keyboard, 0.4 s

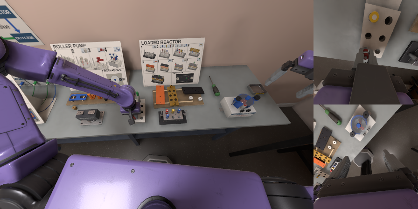R 483 310 265, 0 100 0, 82 0 -57, 94. L -131 569 263, 0 100 0, 100 0 5, 16. Base. Head 5 59. Camera 621, 0 85 52, 100 0 0

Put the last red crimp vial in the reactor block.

L> r18 x4
